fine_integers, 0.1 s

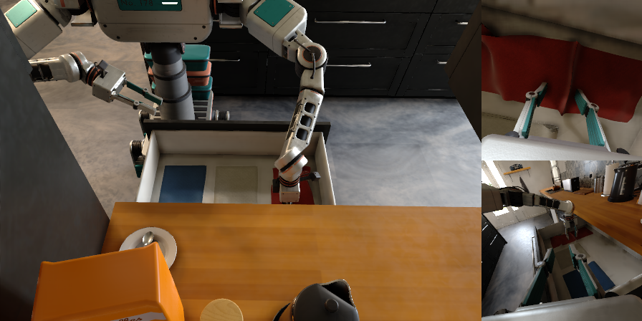R 431 31 1036, 23 90 -36, 97 -26 -2, 36. L 617 473 724, 0 6 -100, 100 0 0, 68. Camera 1275 317 1791, -63 -1 -77, -1 100 0
43078,3054,103570,-17026,-12956,-11492,3614,61719,47291,72359,-21934,-21897,-624,6812

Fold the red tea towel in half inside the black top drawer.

43138,3095,103558,-17035,-12948,-11466,3612,62448,47327,71959,-21928,-21906,-630,5812
